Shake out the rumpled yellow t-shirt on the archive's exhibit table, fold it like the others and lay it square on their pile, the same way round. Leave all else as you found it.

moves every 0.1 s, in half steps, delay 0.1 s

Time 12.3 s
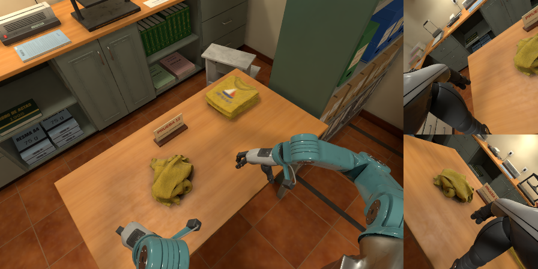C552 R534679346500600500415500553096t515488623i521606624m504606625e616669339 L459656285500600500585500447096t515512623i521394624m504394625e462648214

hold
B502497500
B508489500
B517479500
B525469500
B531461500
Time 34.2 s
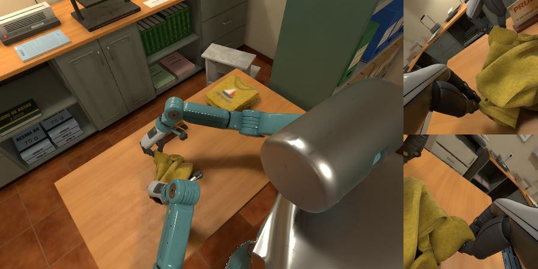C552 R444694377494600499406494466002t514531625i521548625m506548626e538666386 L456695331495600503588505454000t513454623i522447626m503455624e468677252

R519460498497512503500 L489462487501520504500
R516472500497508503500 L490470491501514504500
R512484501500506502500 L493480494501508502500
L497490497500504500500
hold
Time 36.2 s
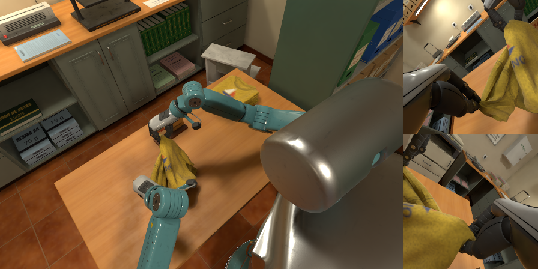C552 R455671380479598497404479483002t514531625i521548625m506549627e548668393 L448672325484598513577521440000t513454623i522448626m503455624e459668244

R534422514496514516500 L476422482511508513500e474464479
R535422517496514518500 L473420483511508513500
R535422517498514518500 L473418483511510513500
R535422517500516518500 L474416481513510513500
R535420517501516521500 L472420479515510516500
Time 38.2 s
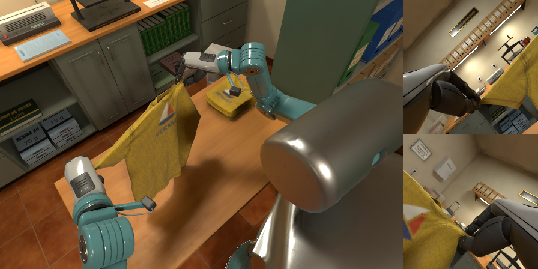C552 R477618391437576513425435516000t522536624i521551626m503543623e555659403 L430618316461577551547564439000t514454623i522447626m503456624e450651229

hold
hold
hold
hold
hold
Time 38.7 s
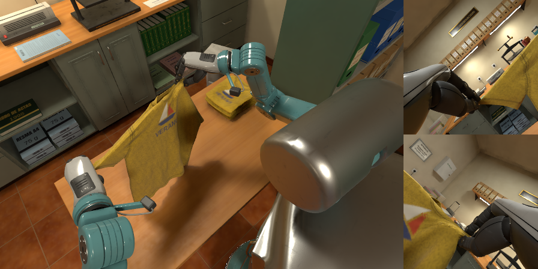C552 R477618391437576513425435516000t522536624i521551626m503543624e555659403 L430618316461577551547564439000t514454623i522447626m503456624e450651229

hold
hold
hold
hold
hold
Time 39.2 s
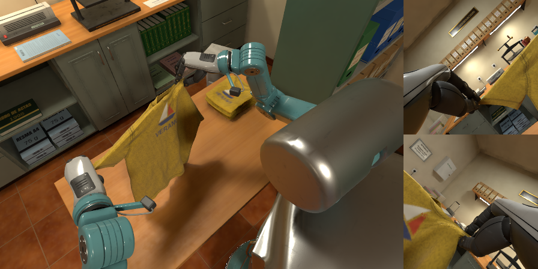C552 R477618391437576513425435516000t522536624i521551626m503543624e555659403 L430618316461577551547564439000t514454623i522447626m503456624e450651229

hold
hold
hold
hold
hold
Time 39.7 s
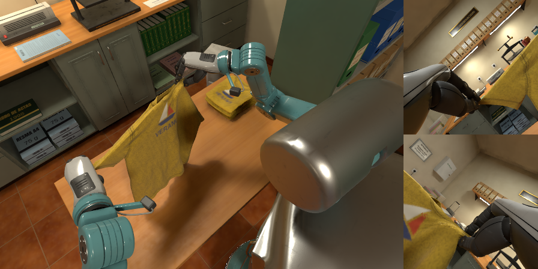C552 R477618391437576513425435516000t522536624i521551626m503543624e555659403 L430618316461577551547564439000t514454623i522447626m503456624e450651229

hold
hold
hold
hold
hold
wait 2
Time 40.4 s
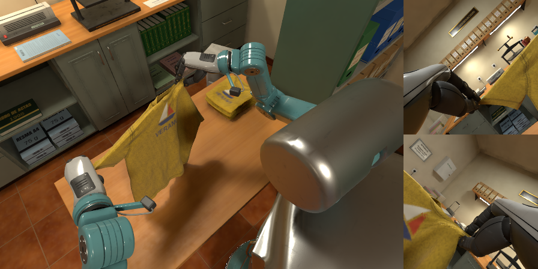C552 R477618391437576513425435516000t522536624i521551626m503543624e555659403 L430618316461577551547564439000t514454623i522447626m503456624e450651229

R493462496 L501466504
R486422490 L502426507
R487398493 L501400504
R496400499 L502398500
R507412496 L510410494
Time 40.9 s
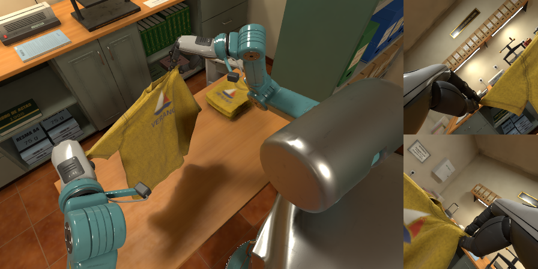C552 R475600390437577513425436516000t522536624i521551626m503543624e544643405 L430600317461577551547564439000t514454623i522447626m503456624e445638237

R513430491 L517432490
R510460492 L513462491
R500498500 L499500498
R473578516 L472578512
R454640530 L454638522
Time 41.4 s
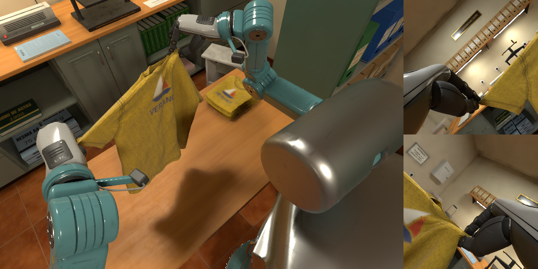C552 R475596390437577513425436516000t522536624i521551626m503543624e543640405 L430597316461577551547564440000t514454623i522447626m503456624e445635238

R463616524 L465614518
R492532506 L491532504
R529418480 L526420486
R552350465 L547352474
R544380471 L538382478
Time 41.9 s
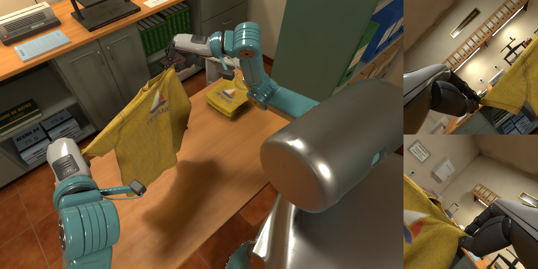C552 R475595389437576513425435516000t522536624i521551626m503543624e542639405 L430596316461577551547564440000t514454623i522447626m503456624e445634238

R517466490 L512466493
R477576511 L472576514
R454642522e541630485 L448644527
R465616516 L460618519
R493532504 L491534504
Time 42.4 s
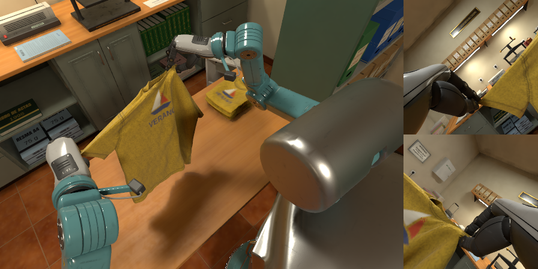C552 R471609390437577513425436516000t522536624i521551626m503543624e547652403 L425610319462577551548564439000t514454623i522447626m503456624e448645234

R521422491 L526426486
R533358481 L546366478
R527386482 L537392482
R512466493 L516468494
R490564506 L490562506
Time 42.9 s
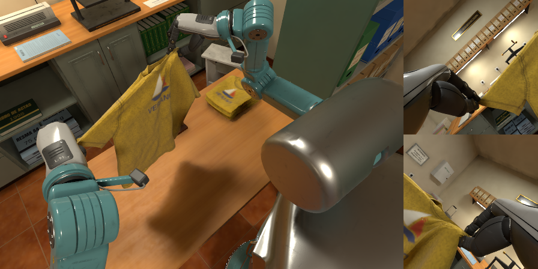C552 R477590387437577513425436516000t522536624i521551626m503543624e540634405 L433592315461577551547564439000t514454623i522447626m503456624e444631240

R481622512 L477618511
R486600507 L484596506
hold
R502502500 L502502499
hold
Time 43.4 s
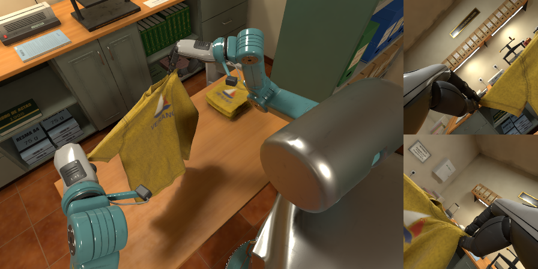C552 R474607389437576513425435516000t522536624i521551626m503543624e546650404 L430608317461577551547564440000t514454623i522447626m503456624e447644234

hold
hold
hold
hold
hold
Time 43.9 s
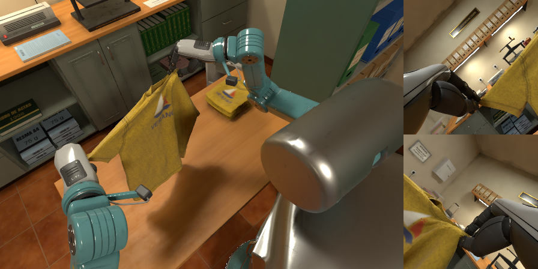C552 R474607389437577513425436516000t522536624i521551626m503543624e546650404 L430608317461577551547564439000t514454623i522447626m503456624e447644234

hold
hold
hold
hold
hold
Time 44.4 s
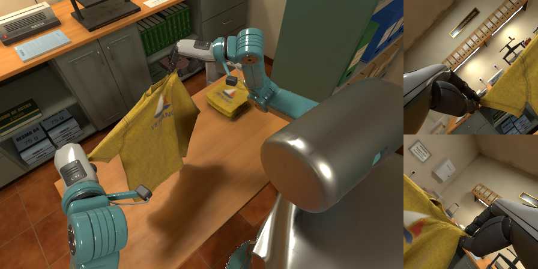C552 R474607389437577513425436516000t522536624i521551626m503543624e546650404 L430608317461577551547564439000t514454623i522447626m503456624e447644234

hold
hold
hold
hold
hold
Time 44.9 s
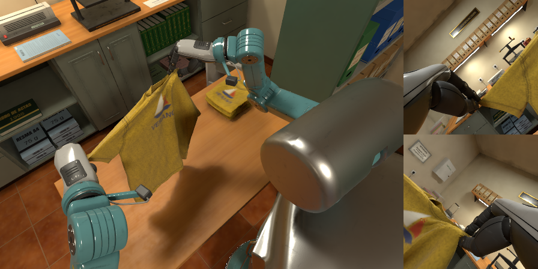C552 R474607389437577513425436516000t522536624i521551626m503543624e546650404 L430608317461577551547564439000t514454623i522447626m504456624e447644234

hold
hold
hold
hold
hold
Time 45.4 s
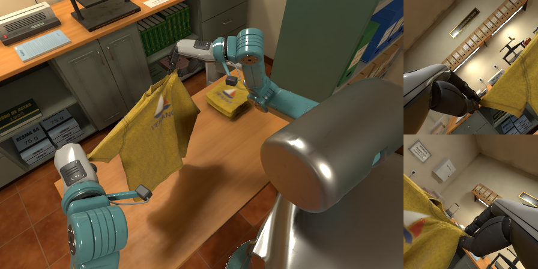C552 R474607389437577513425436516000t522536624i521551626m503543624e546650404 L430608317461577551547564439000t514454623i522447626m504456624e447644234

hold
hold
hold
hold
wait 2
B499504495
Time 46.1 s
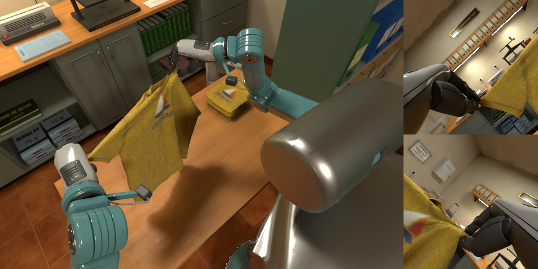C552 R474607389437577513425436516000t522536624i521551626m503543624e546650404 L430608317461577551547564439000t514454623i522447626m504456624e447644234

B499514485
B499526472
B499537459
B499547447
B500555438
